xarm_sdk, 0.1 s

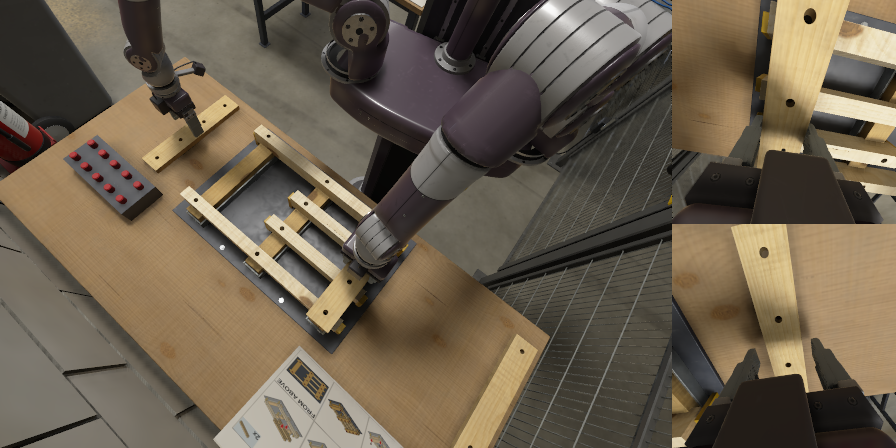R 257 -568 51, 0 1 -100, -21 -98 -1, 74. L 404 27 116, 0 0 -100, -18 -98 0, 57. Base. Camera 582 7 768, -34 -11 -93, -47 88 7
right.set_servo_cartesian([257.2, -567.7, 51.3, -179.6, 0.1, -12.2])
right.set_gripper_position(672)
left.set_servo_cartesian([403.7, 26.9, 116.1, -179.8, 0.0, -10.6])
left.set_gripper_position(518)
base.move(0.0, 0.0, 0.0)

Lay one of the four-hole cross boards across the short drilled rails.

right.set_servo_cartesian([256.7, -567.6, 48.3, -180.0, -0.2, -12.2])
left.set_servo_cartesian([403.3, 26.9, 116.6, -179.8, 0.1, -10.7])
left.set_gripper_position(428)
base.move(-0.2, 0.2, 0.0)
